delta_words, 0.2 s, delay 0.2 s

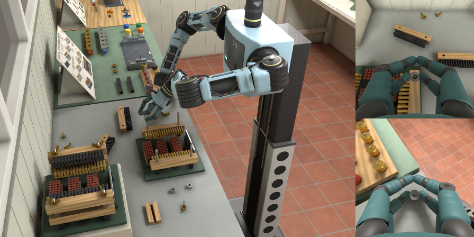R -38 1081 1720, 19 71 68, 96 1 -28, 0, tips 19 -8 128, 19 5 127, -19 14 130, -19 -16 130. L -154 958 1340, -69 70 -17, -24 0 97, 0, tips 19 10 128, 19 -4 127, -19 -15 130, -19 15 130. Base. Camera 1115, -1 59 81, 100 1 0

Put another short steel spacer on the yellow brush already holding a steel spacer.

R right 1 up 39 away 1 tipaway 0 open 14t500493503i500509504m500501501r500501501 L right 1 down 9t500499499i500502499m500513495r500487494 B500500500
